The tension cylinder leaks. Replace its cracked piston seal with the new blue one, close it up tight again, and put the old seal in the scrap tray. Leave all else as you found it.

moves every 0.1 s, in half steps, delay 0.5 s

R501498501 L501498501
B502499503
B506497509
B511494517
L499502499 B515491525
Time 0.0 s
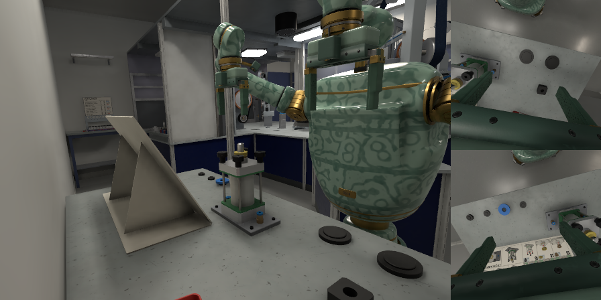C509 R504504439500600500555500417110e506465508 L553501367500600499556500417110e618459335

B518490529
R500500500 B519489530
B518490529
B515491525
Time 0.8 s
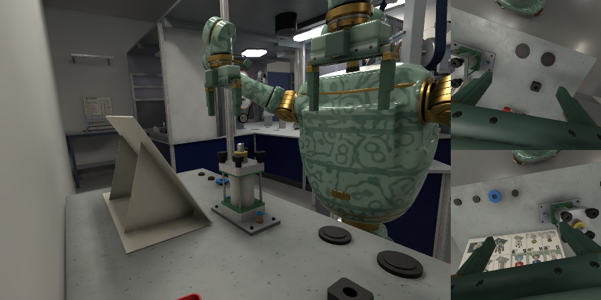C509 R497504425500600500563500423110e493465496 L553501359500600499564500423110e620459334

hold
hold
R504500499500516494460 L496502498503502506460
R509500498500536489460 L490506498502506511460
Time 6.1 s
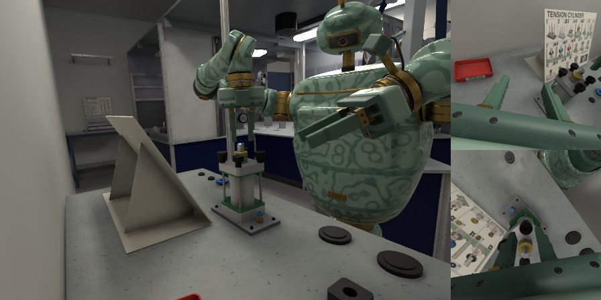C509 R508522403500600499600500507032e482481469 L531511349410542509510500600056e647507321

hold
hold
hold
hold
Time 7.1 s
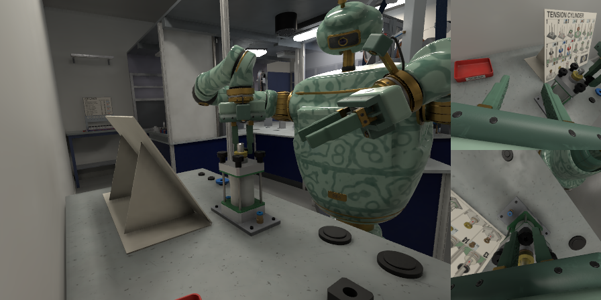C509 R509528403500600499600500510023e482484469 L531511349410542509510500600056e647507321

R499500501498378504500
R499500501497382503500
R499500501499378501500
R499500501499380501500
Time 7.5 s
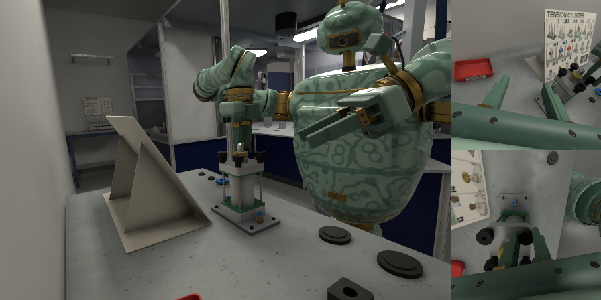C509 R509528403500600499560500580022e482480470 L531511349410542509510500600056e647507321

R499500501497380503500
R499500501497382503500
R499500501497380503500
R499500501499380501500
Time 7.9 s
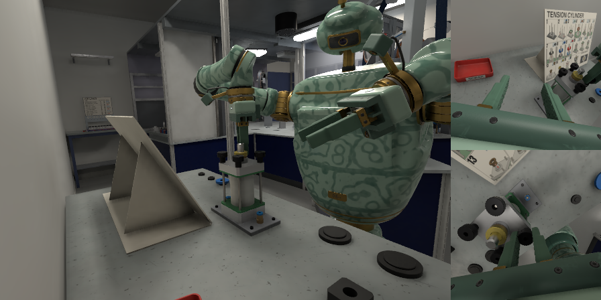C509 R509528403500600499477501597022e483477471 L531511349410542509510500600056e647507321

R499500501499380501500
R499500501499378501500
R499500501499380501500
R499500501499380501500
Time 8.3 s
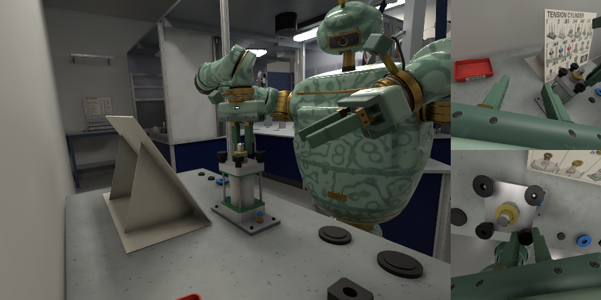C509 R509528403500600499411500546022e484474471 L531511349410542509510500600056e647507321

R499500501497380503500
R499500501497380503500
R499500501498382504500
R499500501498382504500
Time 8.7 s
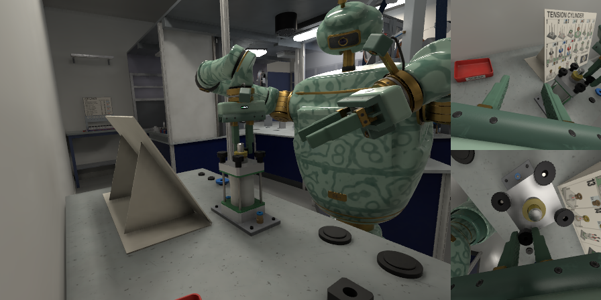C509 R509528403500600499412500452022e485471471 L531511349410542509510500600056e647507321

R499500501499380501500
R499500501499380501500
R499500501499380501500
R499500501499388501500
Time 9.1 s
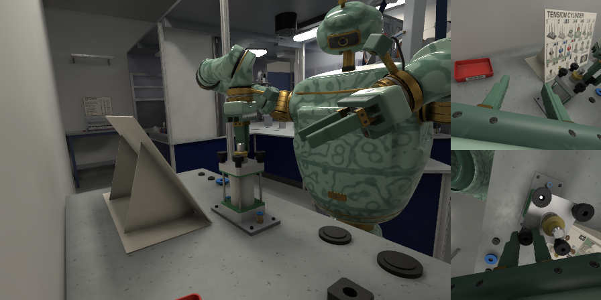C509 R509528403500600499480499402022e486470472 L531511349410542509510500600056e647507321

R499500501499430501500
R499500501499472501510
R499500501499496501509
R499500501499500501500
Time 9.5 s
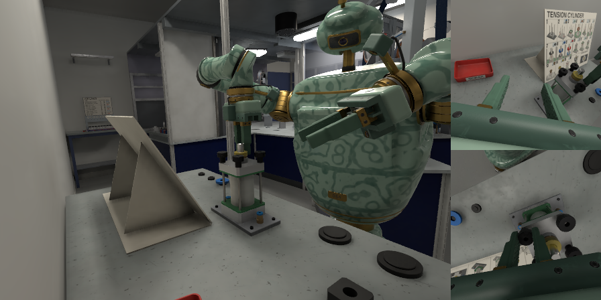C509 R509528403500600500562499421022e486468472 L531511349410542509510500600056e647507321

hold
R503498500500508500500
R503498500500550500500
R500498500500596500500
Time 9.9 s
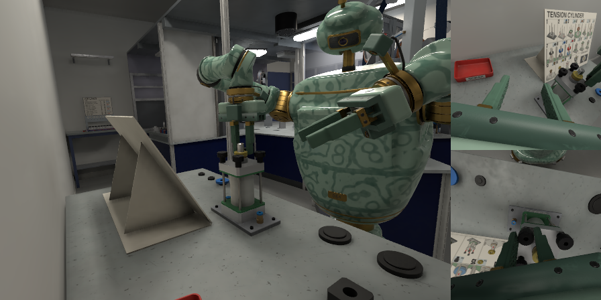C509 R509528403500600499583500444031e487468472 L531511349410542509510500600056e647507321

R500498500499620499500
R500498500499624499500e498502504
R501500501500624497500
R501500501501624499500
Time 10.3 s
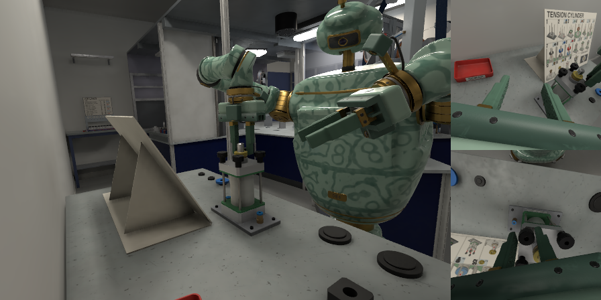C509 R509528403500600499580500440031e487468472 L531511349410542509510500600056e647507321

R500498500500624500500
R501498501500624500500
R501500501500624497500
R500500500500626497500
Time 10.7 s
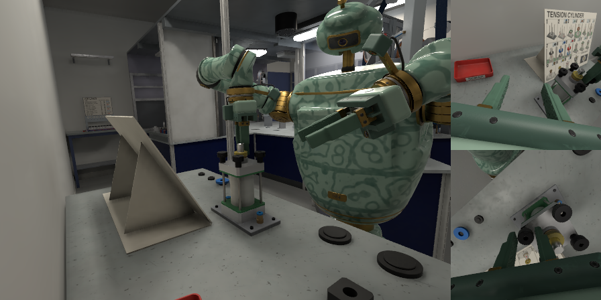C509 R509528403500600499508499400031e486469472 L531511349410542509510500600056e647508321

R500500500500626500500
R501500501500626500500
R501498501500624500500
R501498501500624497500
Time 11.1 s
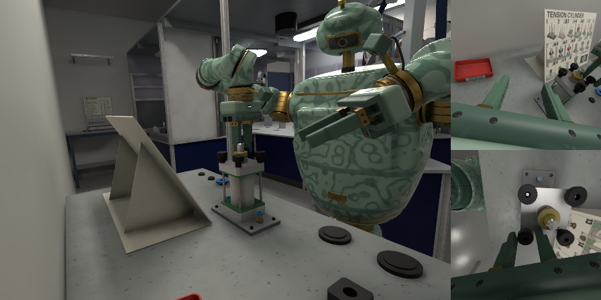C509 R509528403500600499428499431031e486470471 L531511349410542509510500600056e647508321

R501500501500624497500
R500500500500624500500
R501500501500624500500
R501498501501624499500
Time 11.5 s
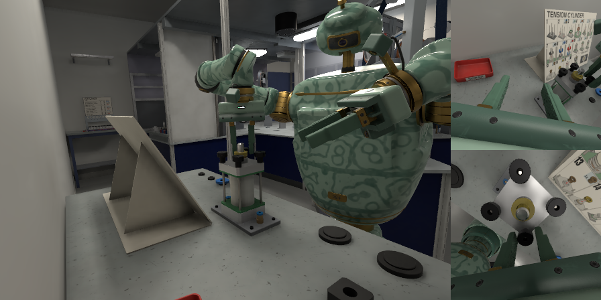C509 R509528403500600499403500526031e485473471 L531511349410542509510500600056e647508321

R501500501500624497500
R500498500501624499500
R501500501501624499500
R500498500501624499500
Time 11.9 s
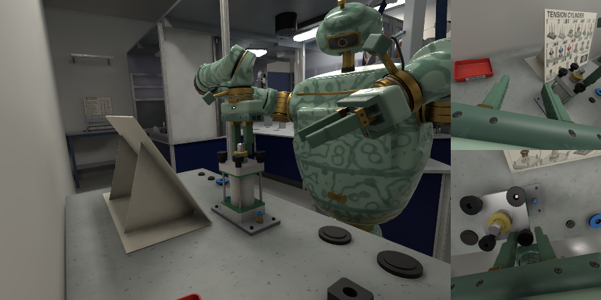C509 R509528403499600499460501591031e484476471 L531511349410542509510500600056e647508321

R501500501500624497500
R501500501500620500500
R501500501500600500500
R503498500501574499469
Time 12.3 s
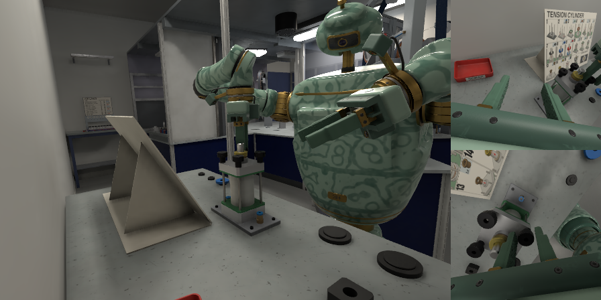C509 R508528403500600499536501593031e483478471 L531511349410542509510500600056e647508321

R500500500500542497500
R500500500500514500500
hold
hold
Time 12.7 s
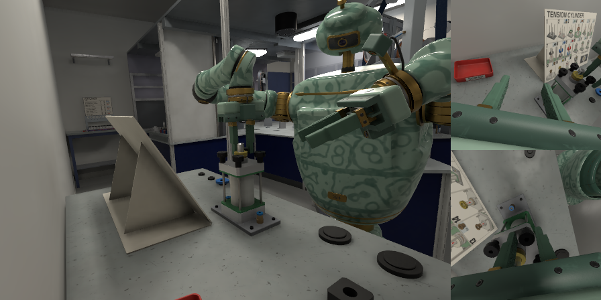C509 R509528403499600499597501526031e482482470 L531511349410542509510500600056e647508321

hold
R500500500499452501500
R500500500499404501500
R500500500499382501500
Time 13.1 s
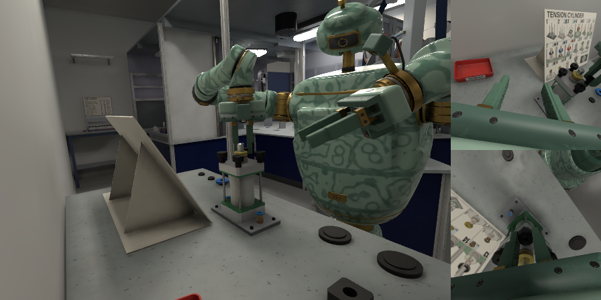C509 R509528403500600499600500507022e482483469 L531511349410542509510500600056e647508321

R500500500500380503500
R500500500500380503500
R500500500500378503500
R500500500497380503500
R500500500497378503500
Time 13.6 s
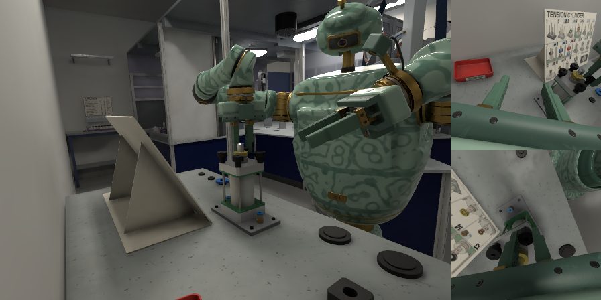C509 R509528403500600499587500549022e482481470 L531511349410542509510500600056e647508321

R500500500497378503500
R500500500497380503500
R500500500497380503500
R499500501499380501500
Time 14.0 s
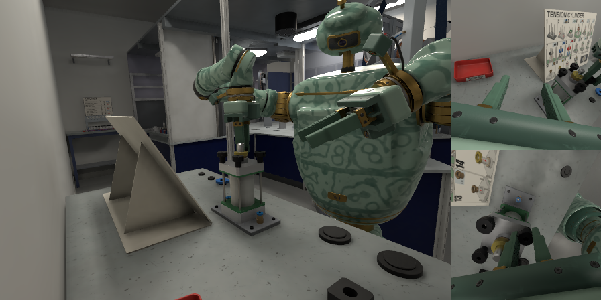C509 R509528403500600500530500595022e483478470 L531511349410542509510500600056e647508321

R499500501499378501500
R499500501499380501500
R499500501499382501500
R499500501499380501500
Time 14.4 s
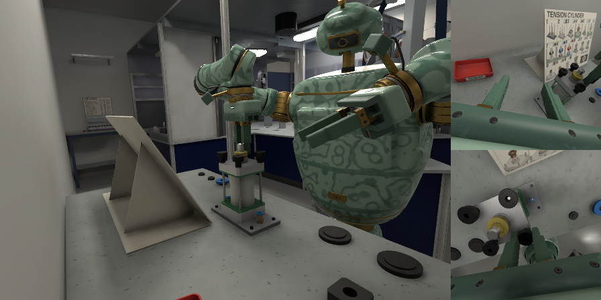C509 R509528403500600499438500579022e484475471 L531511349410542509510500600056e647508321

R499500501499380501500
R499500501497380503500
R499500501497380503500
R499500501499380501500
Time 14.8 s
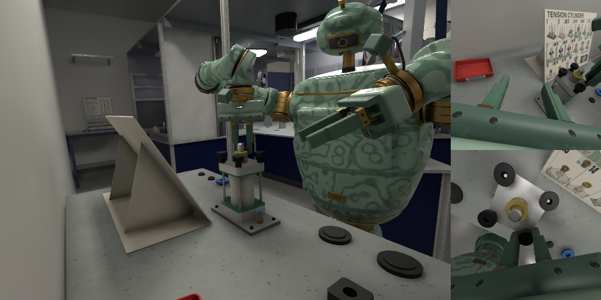C509 R509527403500600500400500503022e485472471 L531511349410542509510500600056e647508321

R499500501500380503500e506484503
R499500501497380503500
R499500501497380503500
R499500501499378501500
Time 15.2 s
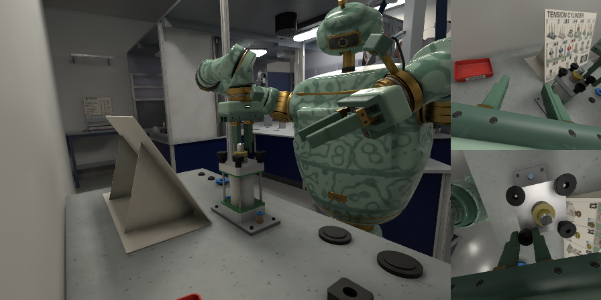C509 R509527403500600499425500434022e485471471 L531511349410542509510500600056e647508321

R499500501499378501500
R497500500497388503500
R497500500497428503500
R497500500499472501510
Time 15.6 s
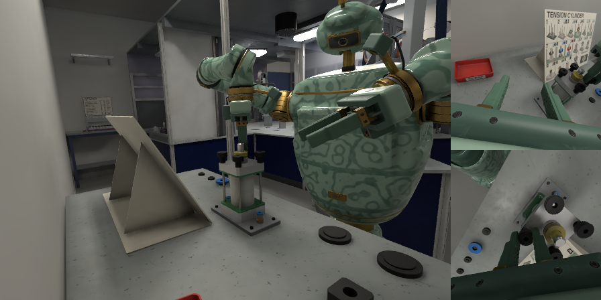C509 R509527403500600499512499401022e486468472 L531511349410542509510500600056e647507321

R499500501499496501509
R500500500
hold
R503498500500508500500
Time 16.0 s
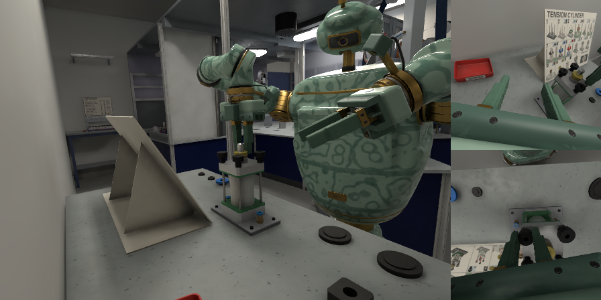C509 R509527403500600499581499441022e487467472 L531511349410542509510500600056e647507321

R501498501500550500500
R500500500501596499500
R500500500500620497500
R501498501499622499500
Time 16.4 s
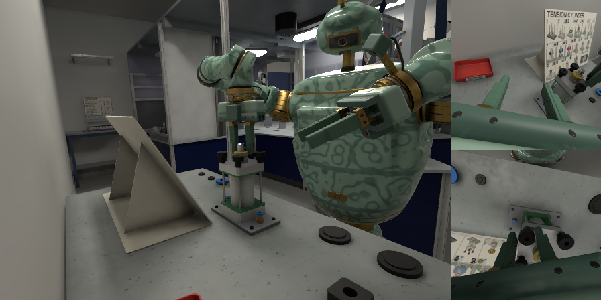C509 R508528403500600499583500445031e487467472 L531511349410542509510500600056e647507321

R500498503500626500500
R501498501501626499500
R500500500500624497500
R500500500499624499500
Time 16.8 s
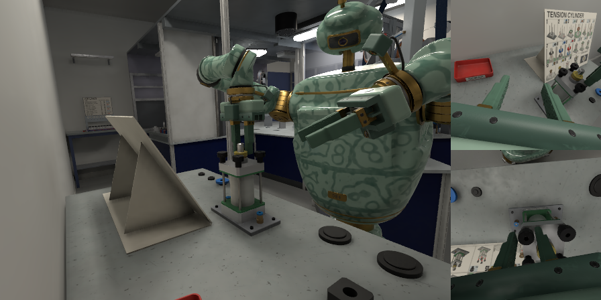C509 R509528403500600499551500414031e486468472 L531511349410542509510500600056e647507321

R501500501500624500500e499502501
R501500501501624499500
R501498501501626499500
R500498500499624499500
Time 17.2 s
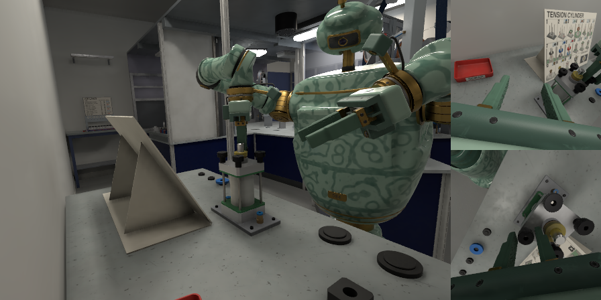C509 R509527403500600499464499407031e486470472 L531511349410542509510500600056e647507321

R500498500500624500500
R501500501501626499500
R501500501501624499500
R500500500500624500500
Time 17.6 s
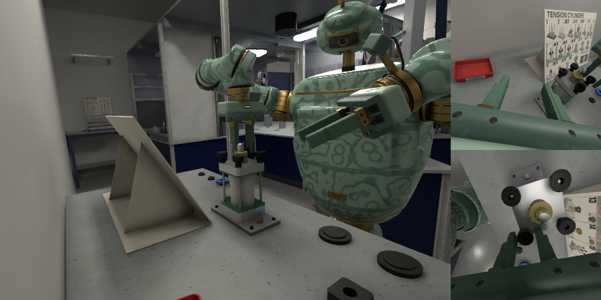C509 R509527403500600499409499459031e485471471 L531511349410542509510500600056e647507321

R501498501500624500500
R501498501499624499500
R501500501500626497500
R501500501501626499500
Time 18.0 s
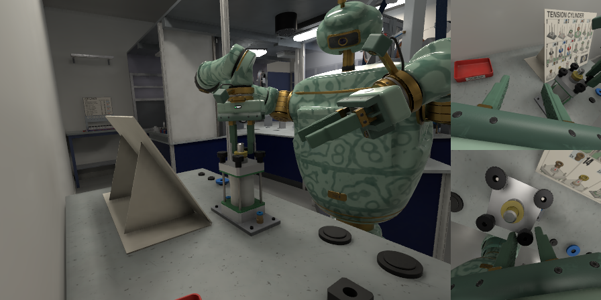C509 R509528403500600499417500555031e484474471 L531511349410542509510500600056e647507321

R500500500501624499500
R500498500501624499500
R501500501500626497500
R501500501500620500500
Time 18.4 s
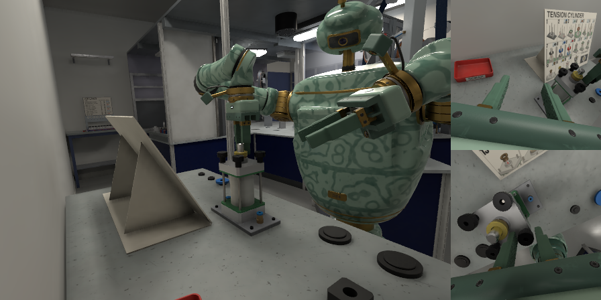C509 R509527403500600498491501600031e483477471 L531511349410542509510500600056e647507321

R501500501500602500500
R503498500501574499469
R501498501501540499500
R500498500500514500500
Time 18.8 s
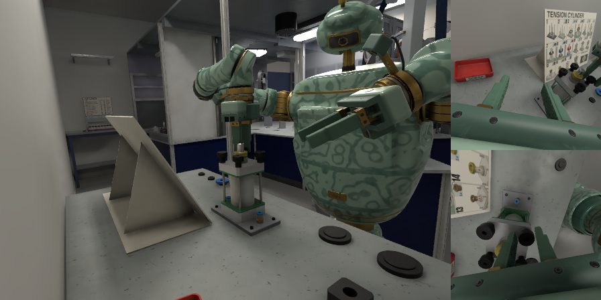C509 R508527403500600499572501569031e482481470 L531511349410542509510500600056e647507321

hold
hold
hold
R500498500499452501500
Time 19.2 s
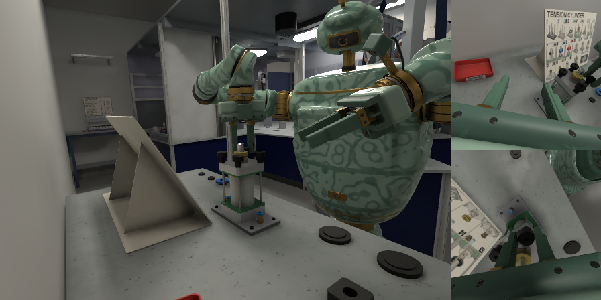C509 R509528403500600499599500511023e482483469 L531511349410542509510500600056e647507321

R500498500499404501500
R500498500499380501500
R500498500499380501500
R500498500500380503500
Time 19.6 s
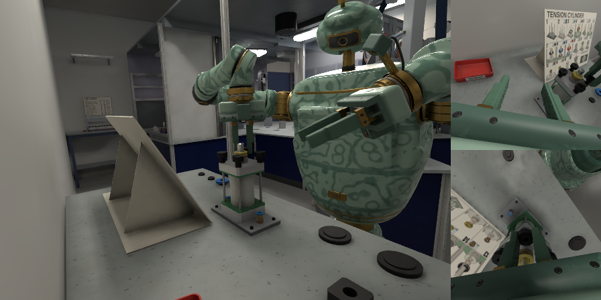C509 R509528403500600499600500508022e482483469 L531511349410542509510500600056e647507321

R500498500498378504500
R500498500497382503500
R500498500499380501500
R500498500497380503500
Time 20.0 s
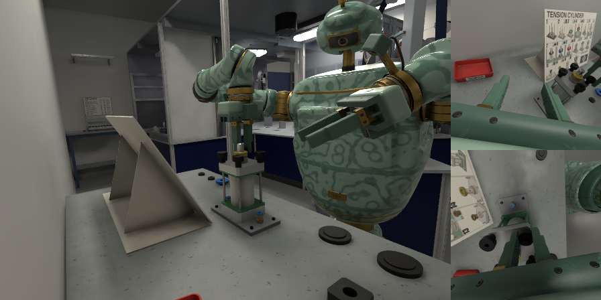C509 R509528403500600499567500574022e483480470 L531511349410542509510500600056e647507321

R500498500497382503500
R500498500497382503500
R499498501499380501500
R499498501499380501500
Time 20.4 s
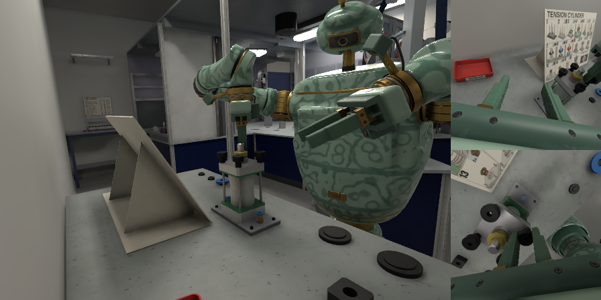C509 R509527403500600500486500599022e484476470 L531511349410542509510500600056e647507321

R499498501499380501500
R499498501499380501500
R499498501499380501500
R499498501499380501500
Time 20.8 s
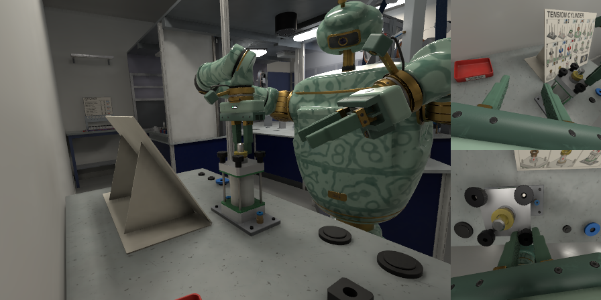C509 R509527403500600500416500554022e484474471 L531511349410542509510500600056e647507321

R499498501499382501500
R499498501497382503500
R499498501497380503500
R499498501499380501500
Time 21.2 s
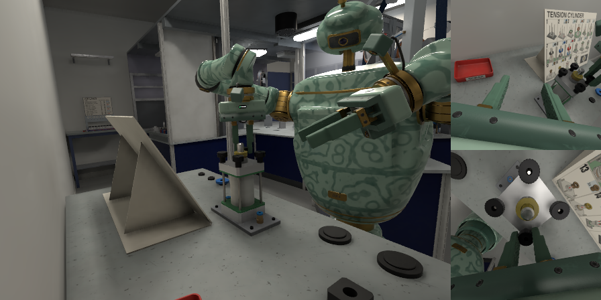C509 R509527403500600500402500481022e485472471 L531511349410542509510500600056e647507321

R499498501499382501500
R499498501497382503500
R497498500497380503500
R497498500497380503500
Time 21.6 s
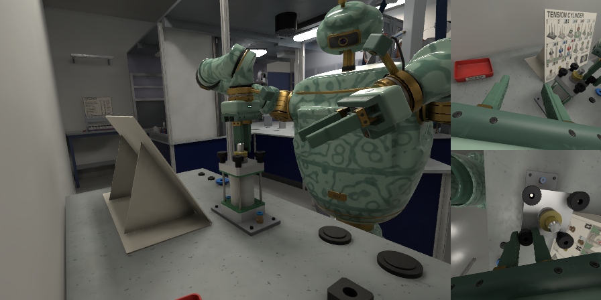C509 R509527403500600499451500413022e486470471 L531511349410542509510500600056e647507321

R497500500497388503500
R497500500499430501500
R497500500499472501510
R497500500499494501509
